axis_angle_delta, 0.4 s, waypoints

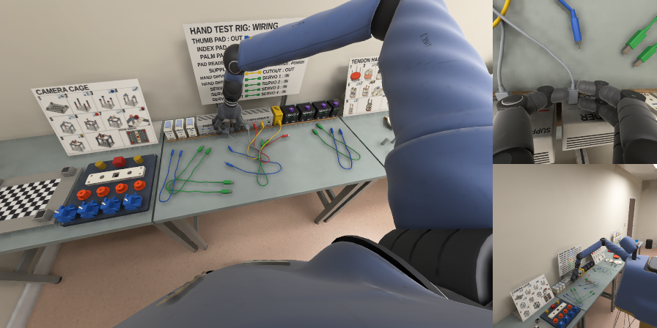R 795 -57 42, 15 16 -98, -2 99 16, 13, tips 0 -21 159, 15 12 161, -15 17 160. Base. Head -12 52. Camera 130 -20 613, 60 -12 -79, -21 -98 0

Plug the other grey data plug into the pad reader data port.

position: -0.2 0.0 -0.7; rotation: -0.75 0.62 0.24 6.3; gripper: 2.8; thumb: 0.0 -0.5 -0.1; index: 0.0 1.2 -0.1; middle: 0.0 0.7 0.1
base: 0.0 0.0 0.0
